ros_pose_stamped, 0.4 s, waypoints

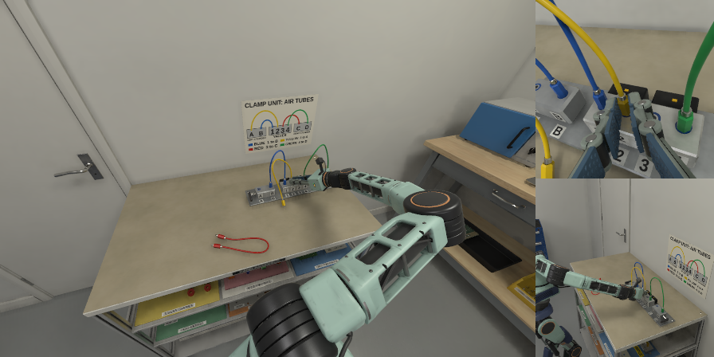R 473 -499 945, 86 11 -50, 15 -99 4, 12. Base. Head -40 39. Camera -14 80 1553, 60 -50 -63, -64 -77 0
pose: {position: {x: 0.4735, y: -0.4988, z: 0.9454}, orientation: {x: -0.864, y: -0.075, z: -0.497, w: 0.021}}
gripper: {position: 0.0124}
base: {forward: 0.0000, left: 0.0000, turn_left: 0.000}
head: {pan: -0.697, tilt: 0.676}

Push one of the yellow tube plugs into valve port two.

pose: {position: {x: 0.4733, y: -0.4988, z: 0.9463}, orientation: {x: -0.864, y: -0.075, z: -0.498, w: 0.020}}
gripper: {position: 0.0226}
base: {forward: 0.0000, left: 0.0002, turn_left: 0.000}
